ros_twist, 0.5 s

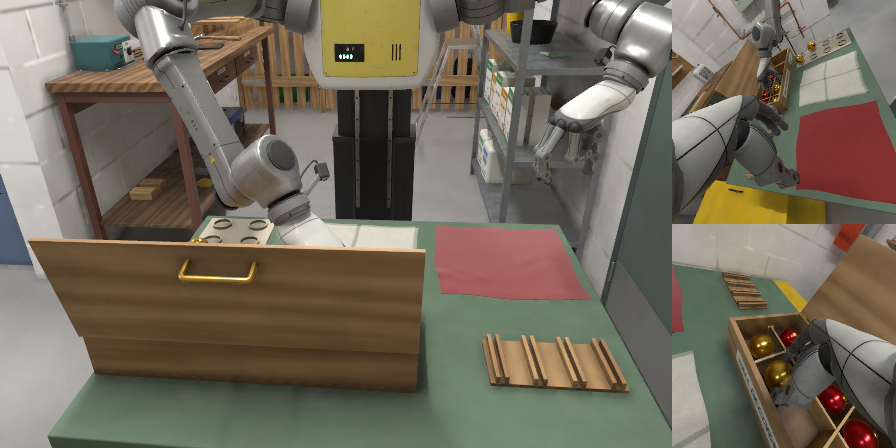R 696 -11 59, -10 14 -98, 77 63 1, 29, tips 13 18 134, 16 78 135, 7 49 68, -12 47 60. L 503 347 201, 0 0 -100, -46 89 -1, 68, tips 12 -9 134, 26 -93 136, 7 -93 135, -11 -44 71. Base. Camera 1345 72 539, -88 -12 -47, -11 99 -3

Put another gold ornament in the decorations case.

right_twist: {linear: {x: -0.001, y: 0.000, z: -0.010}, angular: {x: 0.00, y: 0.00, z: 0.00}}
right_gripper: {position: 0.014}
right_thumb: {thumb_x: 0.000, thumb_y: 0.000, thumb_z: 0.000}
right_index: {index_x: 0.000, index_y: 0.000, index_z: 0.000}
right_middle: {middle_x: 0.000, middle_y: 0.000, middle_z: 0.000}
right_ring: {ring_x: 0.000, ring_y: 0.000, ring_z: 0.000}
left_twist: {linear: {x: 0.000, y: 0.000, z: 0.000}, angular: {x: 0.00, y: 0.00, z: 0.00}}
left_gripper: {position: 0.068}
left_thumb: {thumb_x: 0.000, thumb_y: 0.000, thumb_z: 0.000}
left_index: {index_x: 0.000, index_y: 0.000, index_z: 0.000}
left_middle: {middle_x: 0.000, middle_y: 0.000, middle_z: 0.000}
left_ring: {ring_x: 0.000, ring_y: 0.000, ring_z: 0.000}
cmd_vel: {linear: {x: 0.000, y: 0.000}, angular: {z: 0.000}}
